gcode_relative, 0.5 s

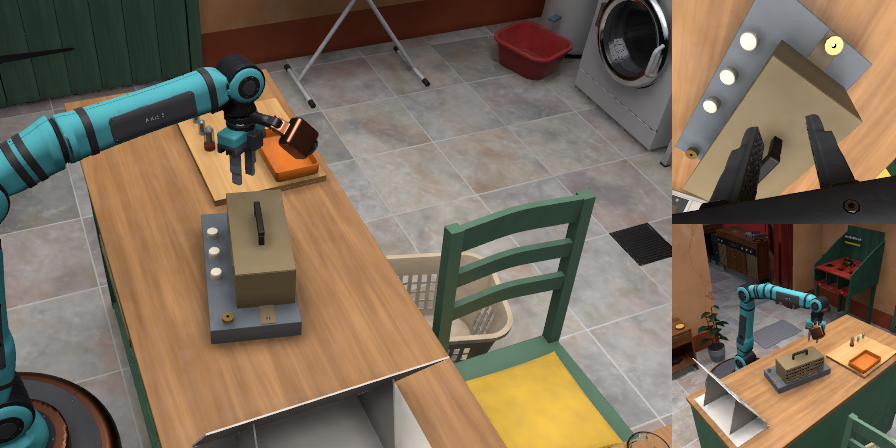R 678 -72 225, -6 -12 -99, 92 38 -10, 37. Base. Camera -6 -1228 1312, 47 57 -67, 80 -60 5

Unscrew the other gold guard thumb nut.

G91 G1 X43.4 Y46.0 Z-82.5 A-3.7 B5.2 C13.1 S39.1
